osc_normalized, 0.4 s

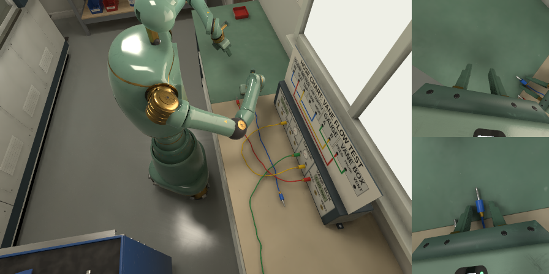R 488 74 836, 0 50 -87, 100 0 0, 38. L 413 282 969, 38 18 -91, 42 -91 0, 38. Base. Camera 200 -803 1813, 1 54 -84, 99 -14 -8

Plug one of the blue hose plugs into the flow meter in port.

[0.002, -0.002, -0.003, 0.000, 0.000, 0.000, 1.00, 0.000, 0.000, 0.000, 0.000, 0.000, 0.000, 0.30, 0.000, 0.000, 0.000]
